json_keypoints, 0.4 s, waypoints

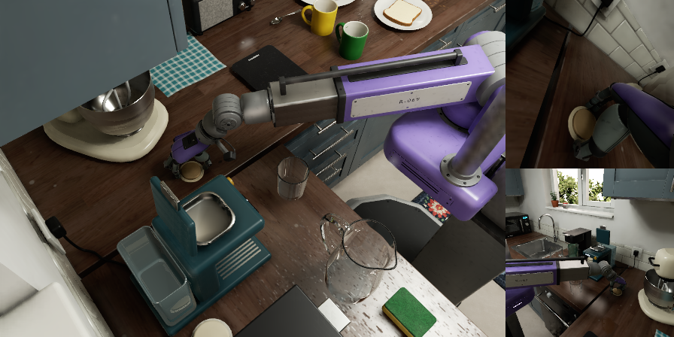R 429 602 15, 8 -4 -100, 42 91 0, 62, tips 15 7 122, 24 83 123, 6 86 123, -9 31 77, -18 32 69. Camera -155 865 952, 43 -35 -83, -63 -77 0
{"arm": {"points": [418.8, 606.8, 134.5, 411.2, 564.9, 15.0, 445.9, 639.4, 14.9], "thumb": [14.6, 7.3, 122.1], "index": [23.8, 82.7, 122.9], "middle": [5.9, 86.4, 122.9], "ring": [-8.7, 31.3, 77.1], "little": [-17.9, 31.8, 68.8]}}

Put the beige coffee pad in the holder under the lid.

{"arm": {"points": [418.8, 606.7, 133.7, 415.1, 573.1, 14.1, 442.3, 631.7, 14.3], "thumb": [15.6, 17.9, 121.2], "index": [23.0, 73.6, 122.9], "middle": [5.8, 79.9, 121.9], "ring": [-8.6, 30.0, 71.8], "little": [-15.8, 30.0, 62.0]}}
